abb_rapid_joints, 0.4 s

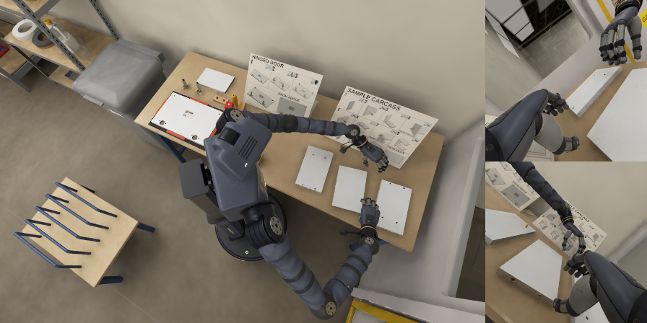R joints 36 59 -57 92 125 -28 -71, 544 -208 64, 25 38 -89, 49 75 45, 57, tips 15 11 124, 21 83 125, 4 83 125, -13 83 122, -27 86 109. L joints 52 8 -49 47 95 -40 -64, 693 -35 65, 21 -40 -89, -42 78 -46, 57, tips 15 -11 124, 21 -82 125, 4 -83 125, -12 -83 122, -27 -85 109. Torso joints 721. Base. Camera 62 -346 1282, 1 41 -91, 96 -27 -11
T_ROB_R: MoveAbsJ [35.8,58.6,-57.4,92.4,124.9,-27.9,-71.5], vmax, fine, tool0;
T_ROB_R: g_MoveTo 57.2;
T_ROB_R: Set_thumb [14.8,10.9,124.3];
T_ROB_R: Set_index [20.7,83.1,125.2];
T_ROB_R: Set_middle [4.1,83.1,125.1];
T_ROB_R: Set_ring [-12.7,83.3,121.8];
T_ROB_R: Set_little [-27.5,85.9,108.9];
T_ROB_L: MoveAbsJ [52.5,8.2,-48.6,46.6,95.1,-40.1,-63.9], vmax, fine, tool0;
T_ROB_L: g_MoveTo 56.5;
T_ROB_L: Set_thumb [15.1,-11.2,124.5];
T_ROB_L: Set_index [21.0,-82.4,125.5];
T_ROB_L: Set_middle [4.1,-83.0,125.1];
T_ROB_L: Set_ring [-12.4,-83.0,121.6];
T_ROB_L: Set_little [-27.3,-85.0,109.0];
Set_torso [720.8];
Set_base [0.0,0.0,0.0];

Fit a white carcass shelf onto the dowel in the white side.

T_ROB_R: MoveAbsJ [34.5,56.3,-56.7,89.8,125.0,-28.2,-73.7], vmax, fine, tool0;
T_ROB_R: g_MoveTo 57.1;
T_ROB_R: Set_thumb [14.9,11.0,124.3];
T_ROB_R: Set_index [20.7,83.3,125.2];
T_ROB_R: Set_middle [4.1,83.3,125.1];
T_ROB_R: Set_ring [-12.7,83.1,121.8];
T_ROB_R: Set_little [-27.7,86.3,108.8];
T_ROB_L: MoveAbsJ [51.5,6.7,-47.5,43.9,95.9,-39.8,-67.5], vmax, fine, tool0;
T_ROB_L: g_MoveTo 56.4;
T_ROB_L: Set_thumb [15.2,-10.9,124.5];
T_ROB_L: Set_index [21.0,-82.8,125.6];
T_ROB_L: Set_middle [4.1,-82.9,125.0];
T_ROB_L: Set_ring [-12.4,-82.8,121.6];
T_ROB_L: Set_little [-27.4,-85.9,108.9];
